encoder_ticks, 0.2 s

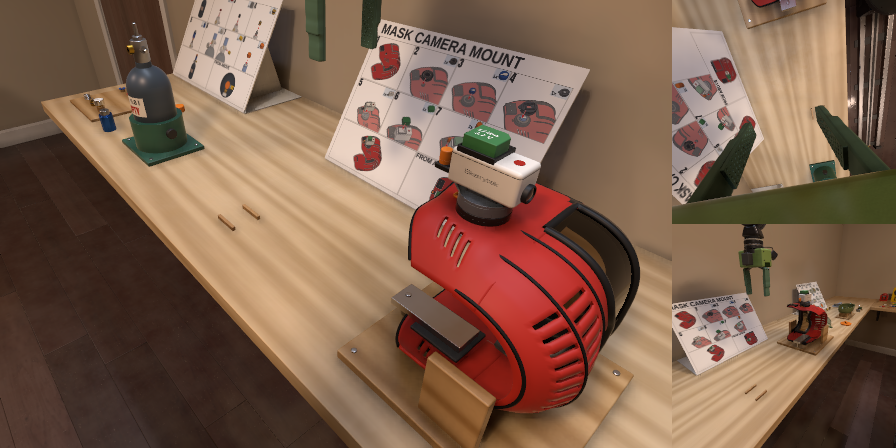R joints -1 39 84 0 57 116, 942 14 305, 0 0 -100, -91 42 0, 80. Torso joints 655. Camera 382 -217 462, 74 32 -59, 40 -92 1
2038,2494,3005,2048,2694,3365,80,655

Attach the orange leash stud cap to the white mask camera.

2033,2499,2994,2050,2697,3369,80,655
